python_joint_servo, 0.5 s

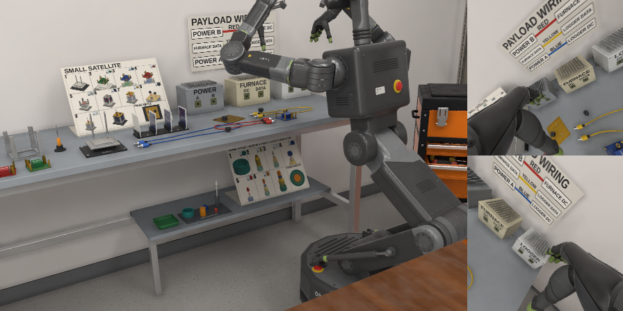R joints 102 48 -44 99 -110 110 -142, 521 -282 1099, 0 0 -100, 100 0 0, 95, tips 15 -12 123, 20 106 124, 4 91 124, -13 98 123, -28 101 104. L joints 107 28 -51 98 65 -115 56, 520 127 1106, 0 0 -100, -100 0 0, 96, tips 15 12 123, 21 -106 124, 4 -106 125, -13 -107 122, -28 -104 102. Torso joints 180. Base. Camera -1069 1425 1341, 76 -56 -33, -60 -80 -4
right.servo_j([1.782, 0.842, -0.776, 1.731, -1.925, 1.927, -2.474])
right.gripper.move(0.095)
right.move_thumb(0.015, -0.012, 0.123)
right.move_index(0.020, 0.106, 0.124)
right.move_middle(0.004, 0.091, 0.124)
right.move_ring(-0.013, 0.098, 0.123)
right.move_little(-0.028, 0.101, 0.104)
left.servo_j([1.873, 0.483, -0.893, 1.712, 1.142, -2.013, 0.976])
left.gripper.move(0.096)
left.move_thumb(0.015, 0.012, 0.123)
left.move_index(0.021, -0.106, 0.124)
left.move_middle(0.004, -0.106, 0.125)
left.move_ring(-0.013, -0.107, 0.122)
left.move_little(-0.028, -0.104, 0.102)
torso.move(0.180)
base.move(0.000, 0.000, 0.000)

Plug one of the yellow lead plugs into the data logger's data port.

right.servo_j([1.781, 0.843, -0.775, 1.732, -1.925, 1.927, -2.474])
right.gripper.move(0.072)
right.move_index(0.015, 0.106, 0.124)
right.move_middle(0.007, 0.043, 0.077)
right.move_ring(-0.010, 0.039, 0.070)
right.move_little(-0.022, 0.038, 0.061)
